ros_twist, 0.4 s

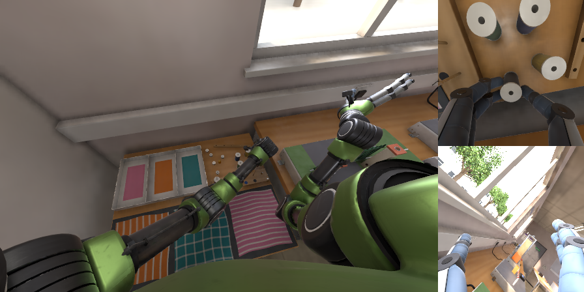R 463 -636 487, 49 -79 36, -68 -10 72, 126, tips 0 -75 146, 12 74 147, -12 74 147. L 487 -298 45, 0 0 -100, 96 -27 0, 25, tips 0 22 146, 12 -21 147, -12 -18 147. Base. Head -10 55. Camera 104 -16 791, 56 -10 -82, -17 -98 0

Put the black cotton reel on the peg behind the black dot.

right_twist: {linear: {x: 0.000, y: 0.000, z: 0.000}, angular: {x: 0.00, y: 0.00, z: 0.00}}
right_gripper: {position: 0.126}
right_thumb: {thumb_x: 0.000, thumb_y: 0.000, thumb_z: 0.000}
right_index: {index_x: 0.000, index_y: 0.000, index_z: 0.000}
right_middle: {middle_x: 0.000, middle_y: 0.000, middle_z: 0.000}
left_twist: {linear: {x: 0.000, y: 0.000, z: 0.000}, angular: {x: 0.00, y: 0.00, z: 0.00}}
left_gripper: {position: 0.007}
left_thumb: {thumb_x: 0.000, thumb_y: -0.023, thumb_z: -0.005}
left_index: {index_x: 0.000, index_y: 0.021, index_z: -0.005}
left_middle: {middle_x: 0.000, middle_y: 0.003, middle_z: -0.004}
cmd_vel: {linear: {x: 0.000, y: 0.000}, angular: {z: 0.000}}
head: {pan: 0.00, tilt: 0.00}
